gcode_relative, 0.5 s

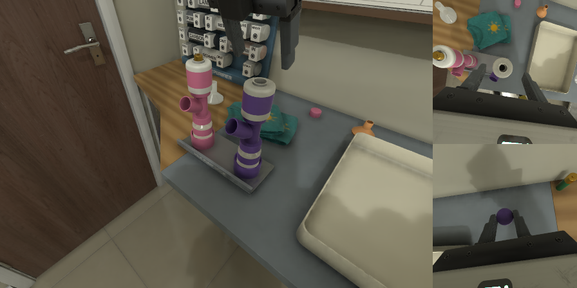R 512 -599 65, 54 -20 -82, -36 -93 0, 34. L 442 37 289, 36 -22 -91, -46 -89 3, 76. Base. Head 15 43. Camera 120 21 394, 71 19 -68, 26 -97 0

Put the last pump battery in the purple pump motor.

T1 G91 G1 X-0.1 Y-0.2 Z-0.4 A0.0 B0.0 C0.0 S23.9
T2 G91 G1 X-0.5 Y0.3 Z-2.5 A2.3 B1.2 C5.6 S75.9
